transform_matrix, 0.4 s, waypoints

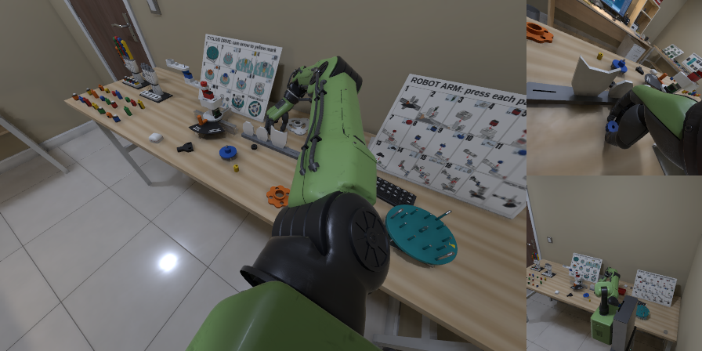R 373 -623 17, -1 1 -100, 60 80 0, 18, tips 15 28 124, 24 60 126, 6 62 125, -10 41 59. Base. Head -58 50. Camera 91 -66 475, 34 -54 -77, -85 -53 0
matrix: -0.799 0.601 -0.008 0.373 0.601 0.799 0.008 -0.623 0.011 0.002 -1.000 0.017; gripper: 0.018; thumb: 0.015 0.028 0.124; index: 0.024 0.060 0.126; middle: 0.006 0.062 0.125; ring: -0.010 0.041 0.059
base: 0.000 0.000 0.000
head: -1.011 0.873

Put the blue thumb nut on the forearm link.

matrix: -0.797 0.602 -0.045 0.374 0.600 0.798 0.048 -0.625 0.065 0.012 -0.998 0.070; gripper: 0.003; thumb: 0.016 0.037 0.122; index: 0.023 0.055 0.124; middle: 0.006 0.059 0.124; ring: -0.010 0.042 0.057
